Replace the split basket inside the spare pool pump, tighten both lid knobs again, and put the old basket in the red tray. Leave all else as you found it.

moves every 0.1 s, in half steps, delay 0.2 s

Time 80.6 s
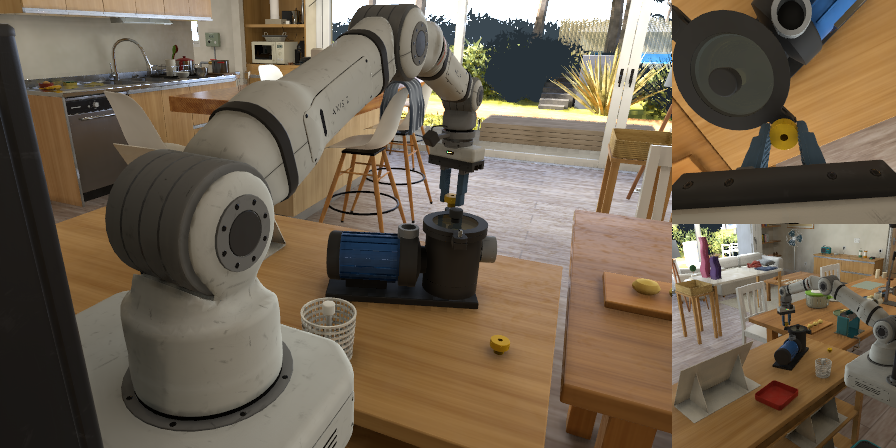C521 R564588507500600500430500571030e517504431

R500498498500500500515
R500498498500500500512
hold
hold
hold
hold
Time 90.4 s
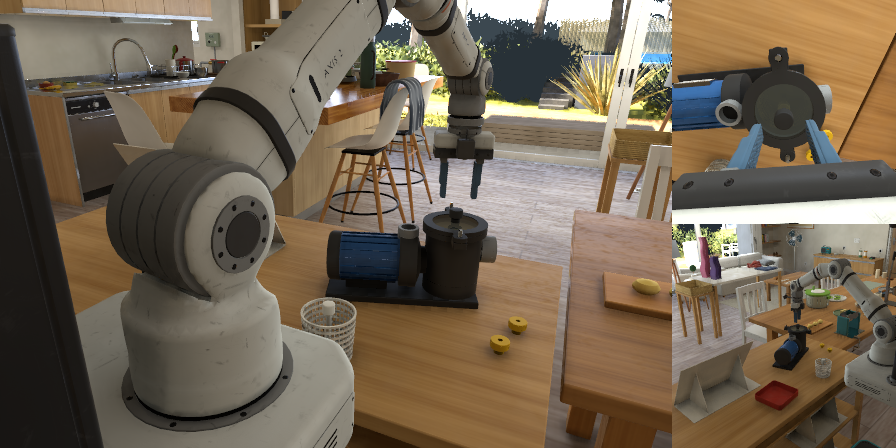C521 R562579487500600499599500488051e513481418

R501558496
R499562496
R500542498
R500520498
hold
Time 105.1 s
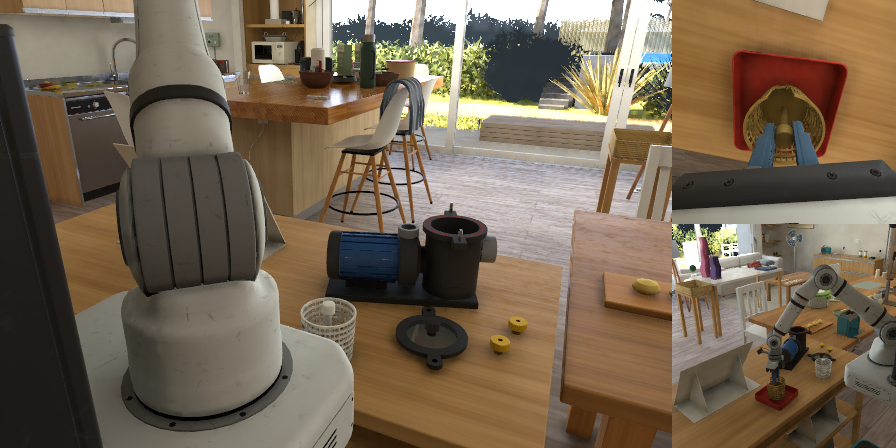C521 R424610479500600499599500488020e442477426

R500500500
hold
hold
R500500500500500500530
hold
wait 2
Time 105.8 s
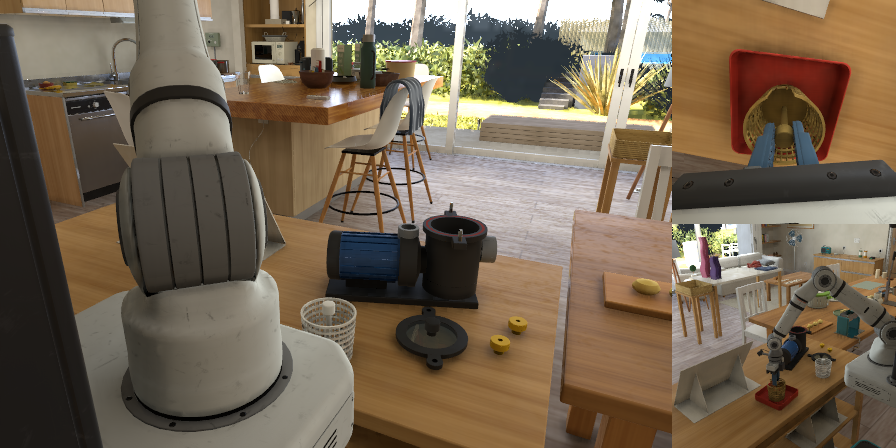C521 R424612479500600499599500488024e442479427

hold
hold
hold
hold
R500470500
R507446495
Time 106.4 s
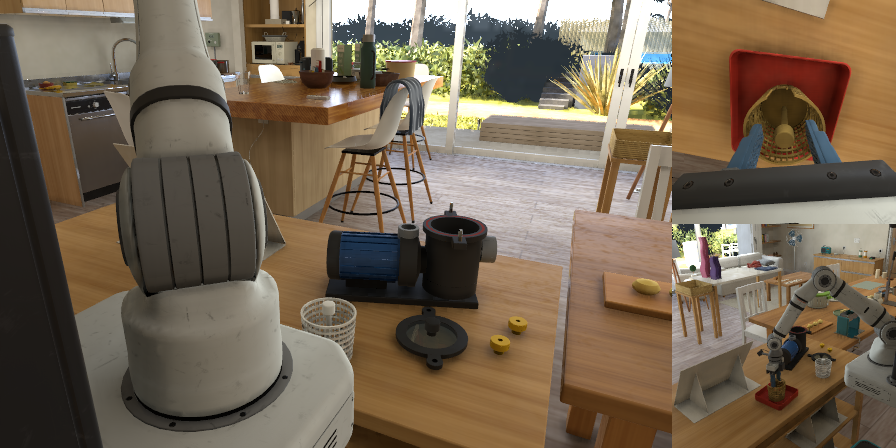C521 R424612479500600499599500488050e442479427

R531450478
R562474457
R587486442
R602490429
R607494426
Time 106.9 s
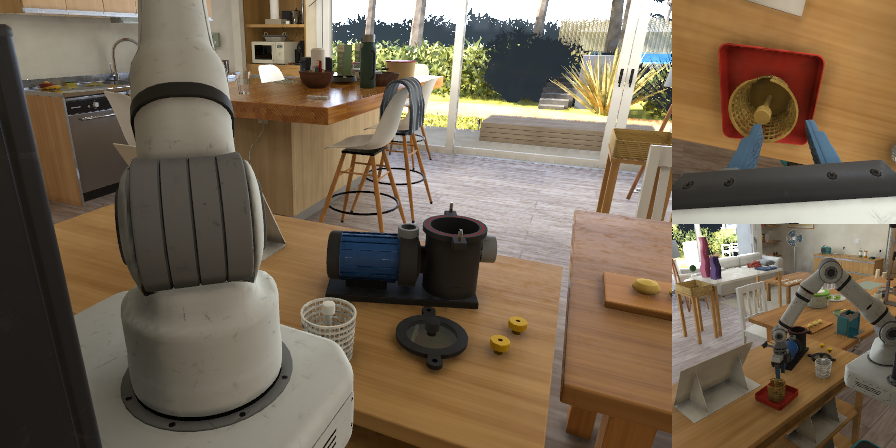C521 R433603473500600499599500488050e447471421

R609498426
R609500426
R607500424
R603500425
R600500428
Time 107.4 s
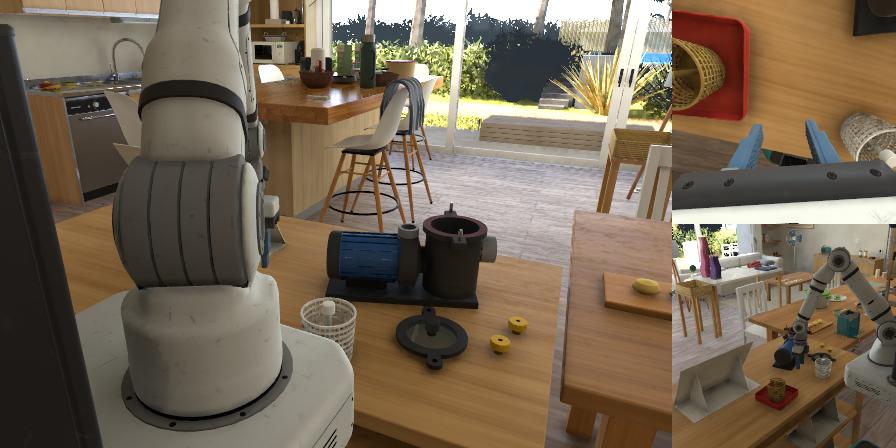C521 R462602454499600499599501488050e462461413

R602498429
R602496429
R591498435
R574500448
R543500470
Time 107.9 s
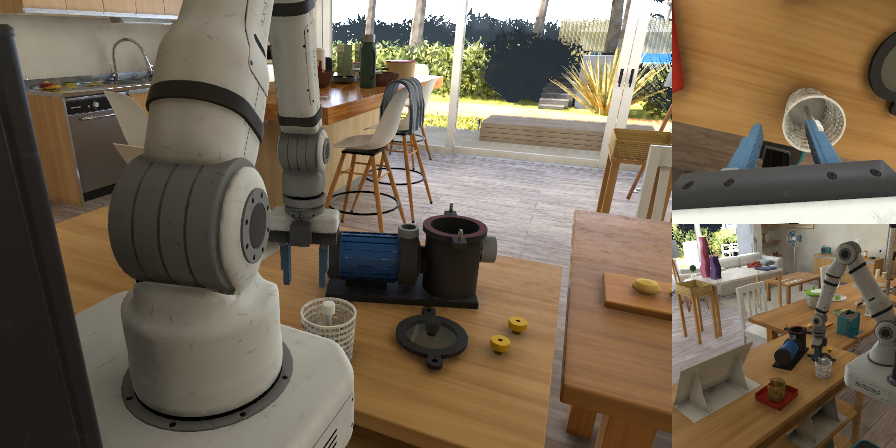C521 R488602435499600499599501488050e479456405

hold
hold
R500500502
R502504500
R501528504
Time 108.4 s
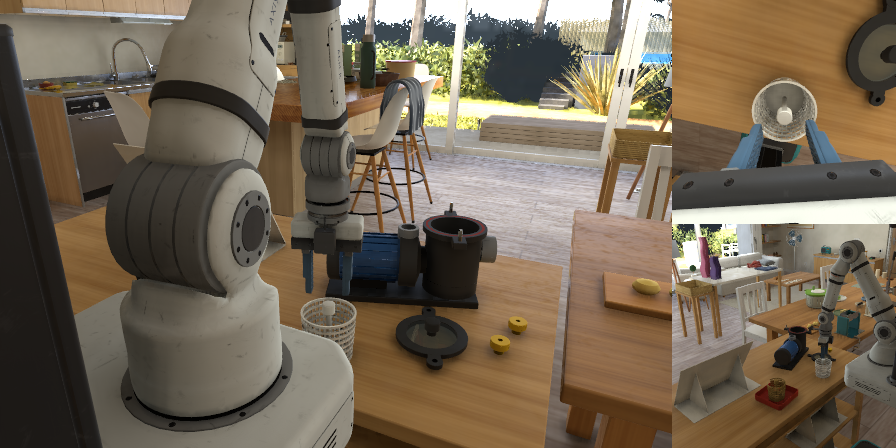C521 R496602430500600499599500488050e486455402

R501552506
R501556506
R501540504
R500520500
hold
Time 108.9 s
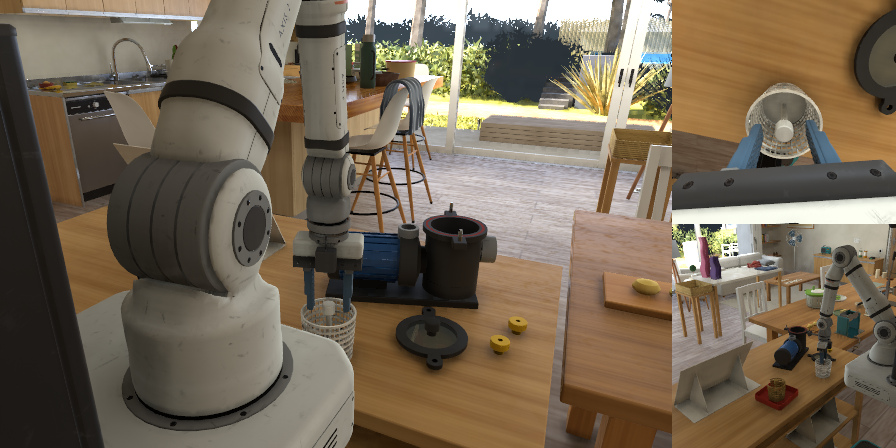C521 R496611431500600499599500488050e488461410

hold
hold
R500500500500500500460
R500500500500500500460
R500500500500500500460
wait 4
R500498500500500500460
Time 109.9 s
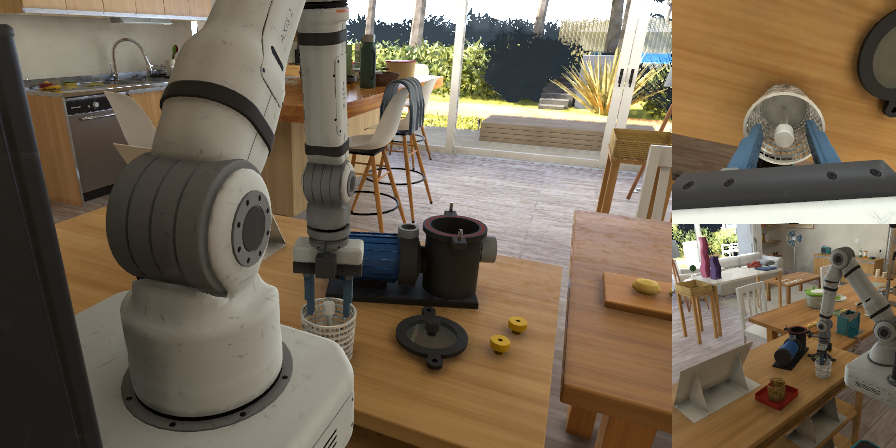C521 R496613431500600499599500488050e489464412

R500498500500500500464
hold
hold
hold
R500490500
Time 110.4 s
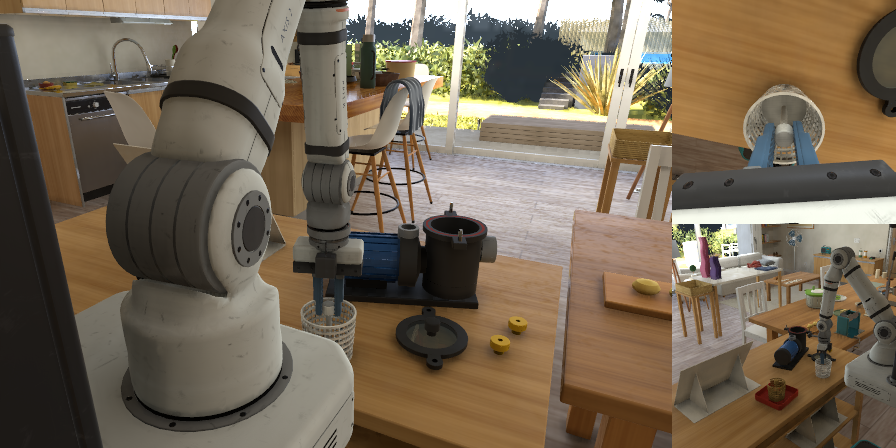C521 R496613431500600499599500488020e489464412

R500472500
R500456500
R500452500
R502462500
hold
hold
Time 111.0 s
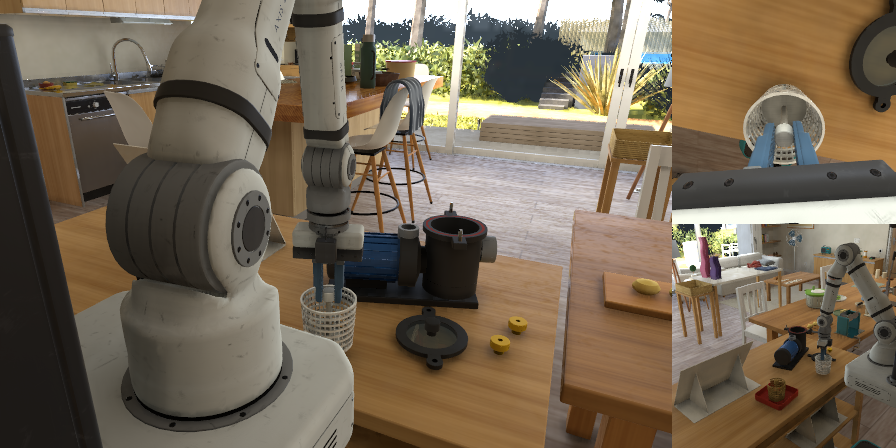C521 R496605431500600499599500488020e487458406

R500500500
hold
R505482503
R516452511
R536428526
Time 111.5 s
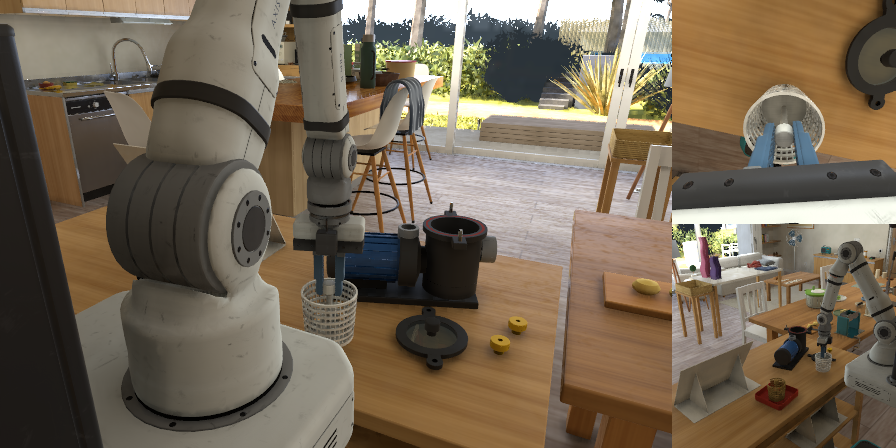C521 R496603431500600499599500488020e486456403

R557420542
R572424557
R578430567
R582434570
R582434570
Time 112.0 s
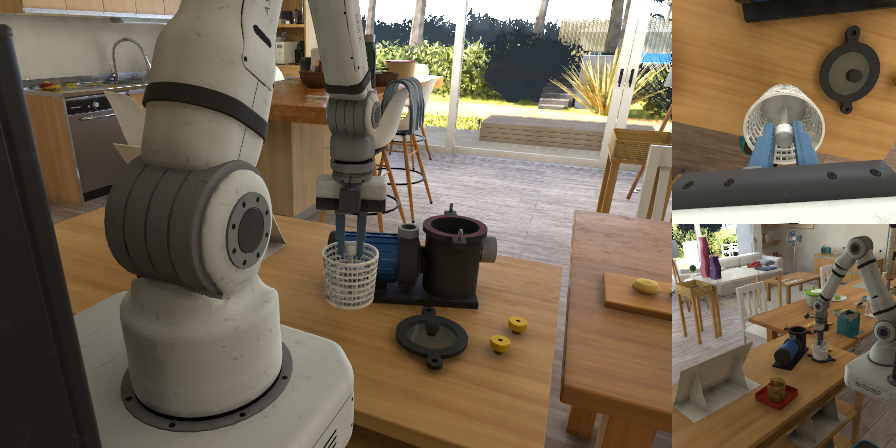C521 R507586440499600499599501488020e486451393

R583438572
R583442572
R587448575
R588452579
R592458580
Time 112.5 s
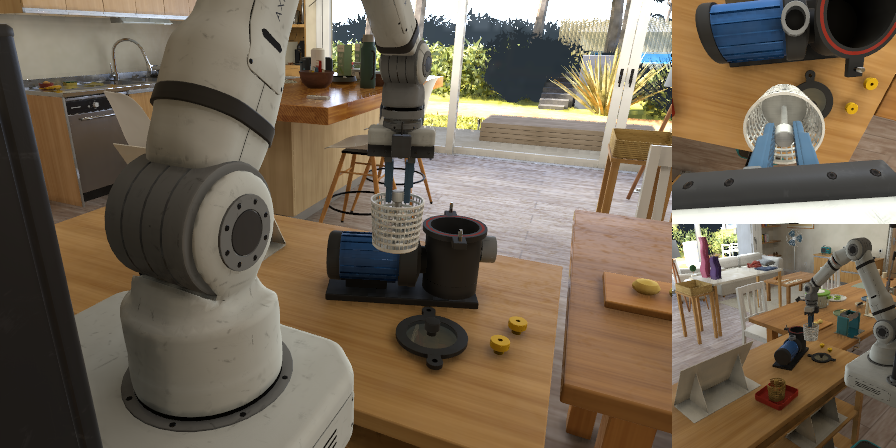C521 R529569459499600499599501488020e493454396

R594464578
R591482574
R582506568
R563532553
R537552530
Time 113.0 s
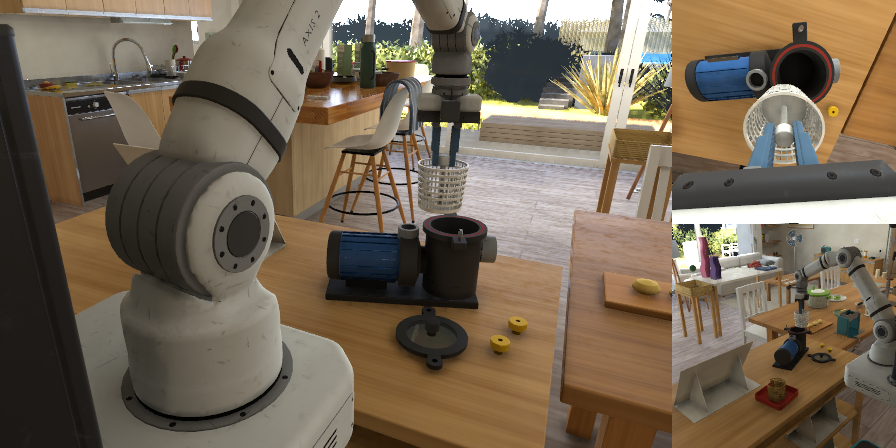C521 R553559479499600499599501488020e505467408

R516548511
R504524503
hold
hold
hold
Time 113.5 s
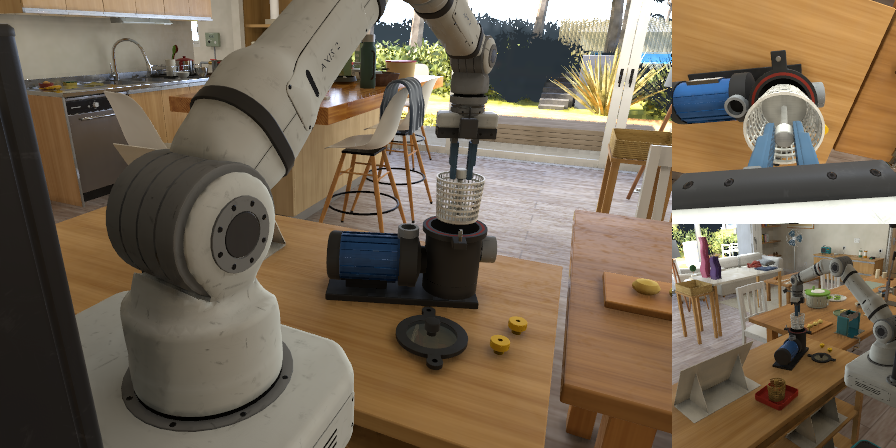C521 R562569487500600499599500488020e512478416

R500500500
R498514500
R496536497
R495558497
R496570499
R498576500
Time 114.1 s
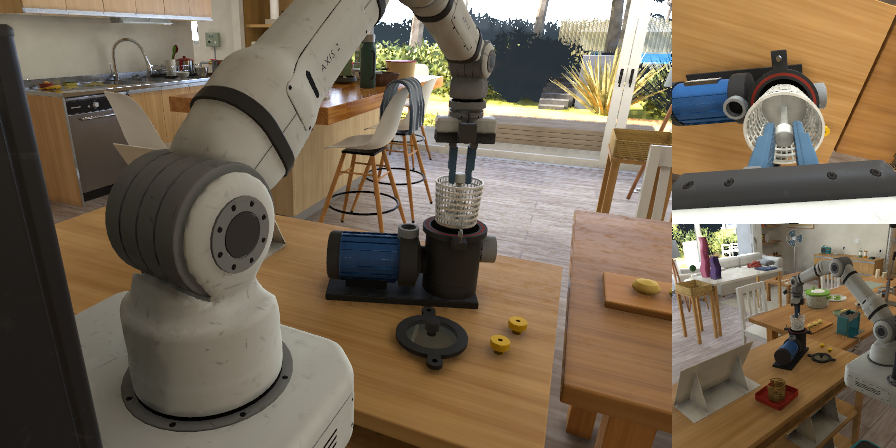C521 R562572487500600499599500488020e512479417

R500578498
R502574498
R502568500
R500558502
R498542500
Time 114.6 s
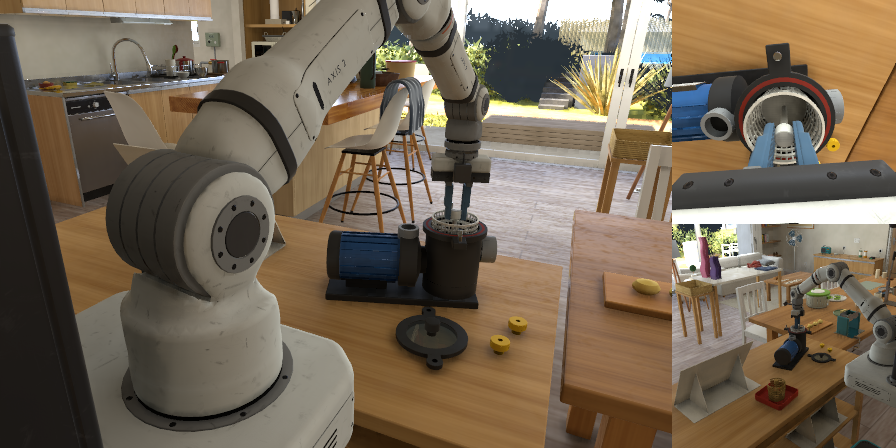C521 R561592487500600499599500488020e516487421

R500524500
hold
R500502500
hold
hold
